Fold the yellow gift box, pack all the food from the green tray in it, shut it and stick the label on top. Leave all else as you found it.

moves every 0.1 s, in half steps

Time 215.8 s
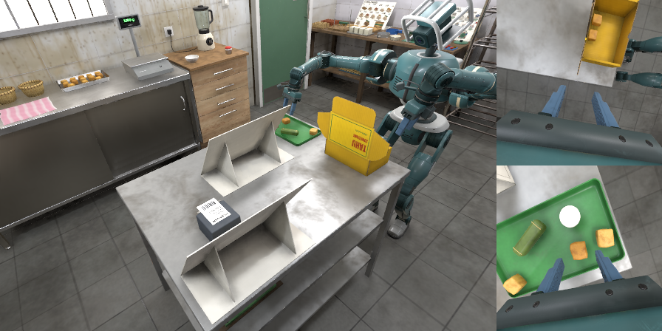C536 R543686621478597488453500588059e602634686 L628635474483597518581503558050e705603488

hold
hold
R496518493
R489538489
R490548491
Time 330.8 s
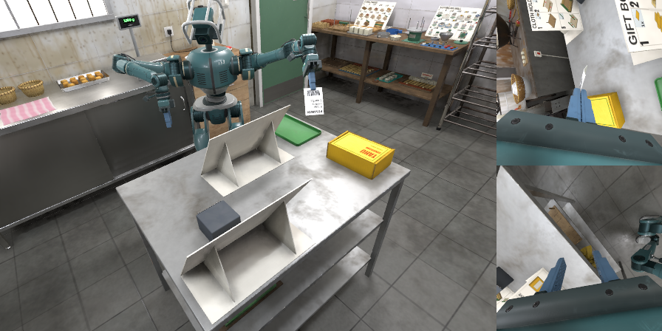C536 R392665567504597476483524596052e327602624 L560617537503571429497571571000e550605645

B479542490
B479542490
B480541490
B480541490
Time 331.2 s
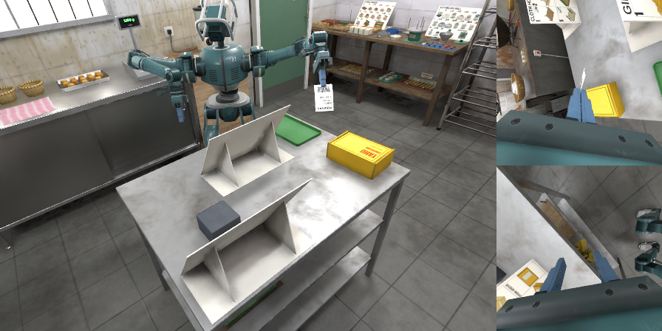C536 R405665579504597476486524596052e342602638 L572617544501571429499571571000e565605652

B479541490
B479541490
B480540490
B481540490
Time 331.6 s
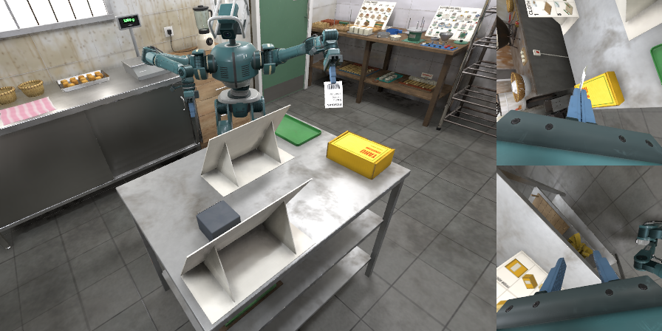C536 R418665590503597476489524596052e357602651 L584617551498571429501571571000e581605659

B481539490
B481539490
B481538491
B481538491
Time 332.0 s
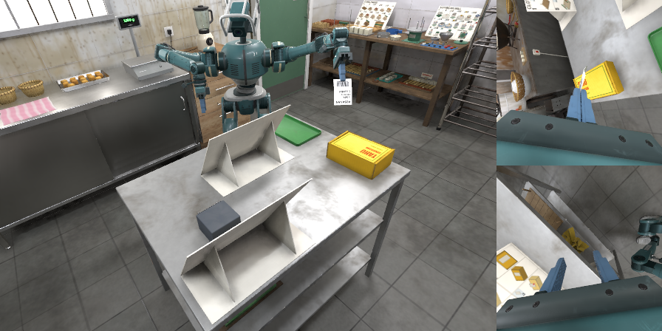C536 R431665601502597476492524597052e372602663 L596617556496571429503571571000e595605664

B481537491
B481536491
B482535491
B483535492
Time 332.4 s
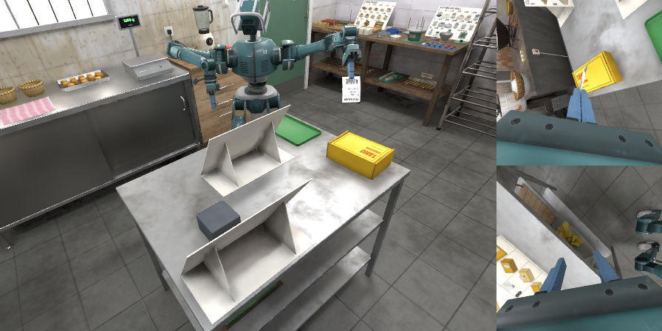C536 R443665611502597476494524597052e386602675 L606617561494571429505571570000e609605670

B483534492
B483533492
B484532492
B485532492
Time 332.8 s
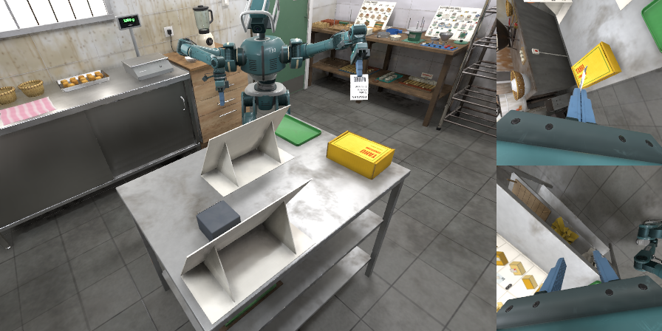C536 R454665619501597476497524597052e399602684 L617617566493571430507571570000e622605674

B485531492
B485530493
B485528493
B486527493
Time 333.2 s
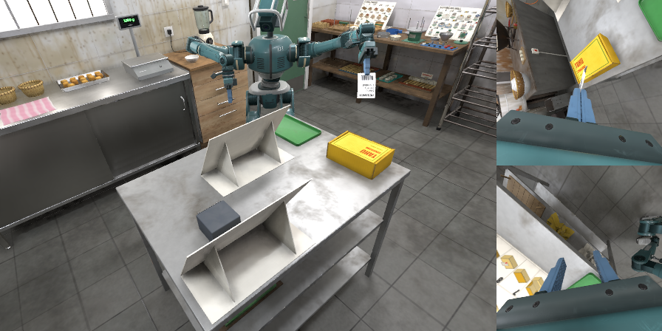C536 R464665626501597476499524597052e411602693 L626617570491571430508571570000e634605678

B487526494
B487526494
B488525494
B488523494
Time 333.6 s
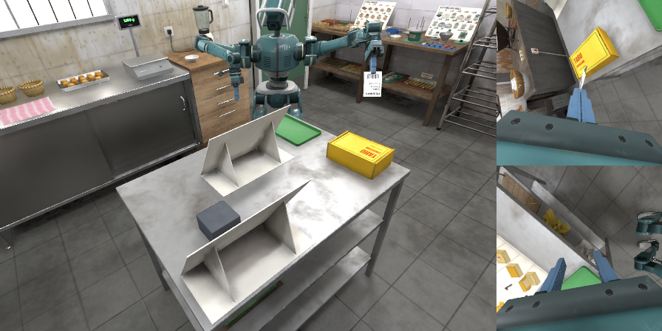C536 R474665632500597476501524597052e421602700 L634617573490571430510571570000e644605681

B489522495
B489521495
B490520495
B491518495
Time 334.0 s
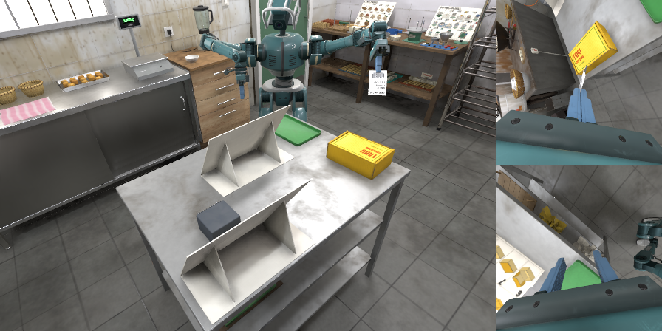C536 R481665637500597476502524597052e430602706 L640617575489571430511571570000e652605683

B492517496
B492516496
B492515496
B493514497
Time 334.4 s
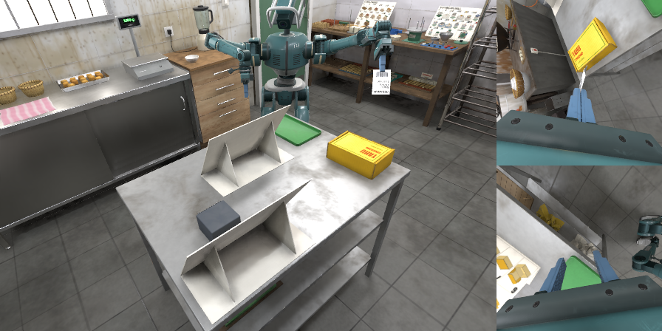C536 R487665640500597476503524597052e437602710 L645617577488571430512571570000e659605684

B494512497
B495511497
B495509498
B495508498
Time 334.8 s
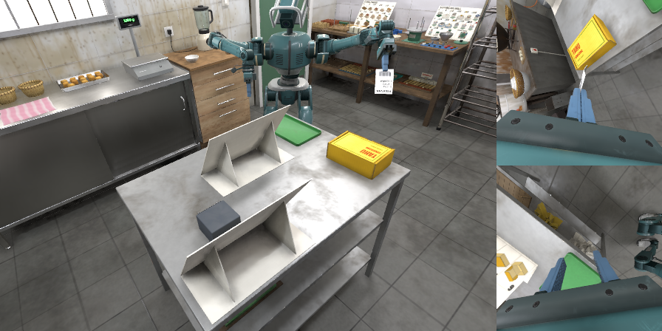C536 R490665643499597476504524597052e441602713 L648617578488571430512571570000e663605686

B496507498
B497506499
B498504499
B499503499
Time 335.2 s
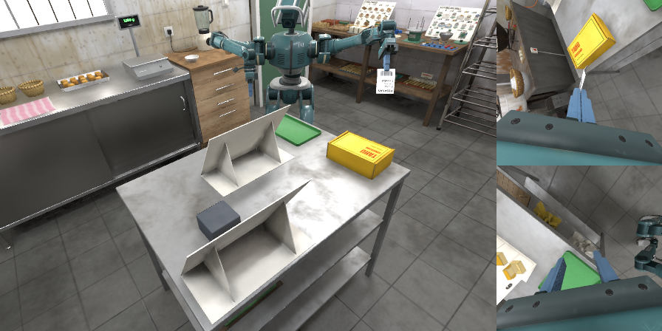C536 R492665644499597476504524597052e444602715 L650617578487571430512571570000e665605686

hold
B500501499
B500503496
B501508491
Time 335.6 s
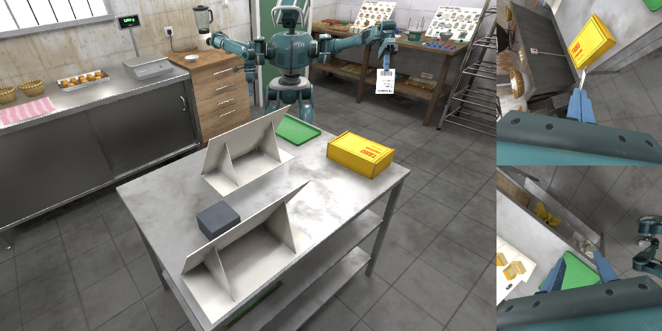C536 R492665644499597476505524597052e444602715 L649617578487571430513571569000e666605686

B501512486
B501516481
B502519477
B503523472
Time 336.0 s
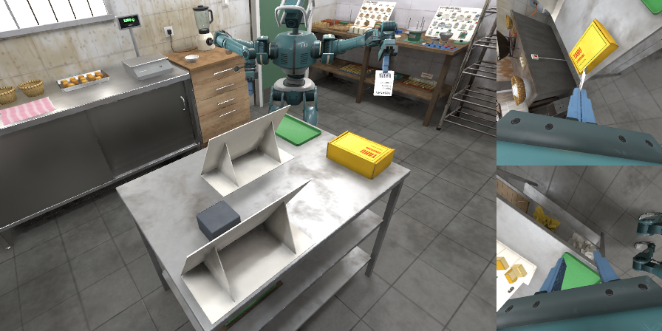C536 R492665647498597476511524596052e448602720 L645617571483571431517571568000e668605679

B503526468
B503529465
B504531462
B504533460
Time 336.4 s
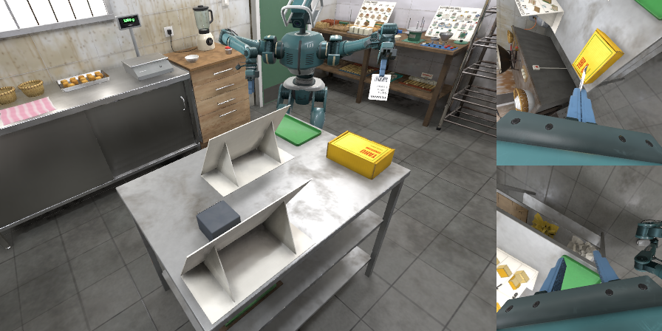C536 R493665652495597476521524595052e457602729 L637617560475571434524571566000e671605665

B504535457
B505537455
B505538454
B505539453
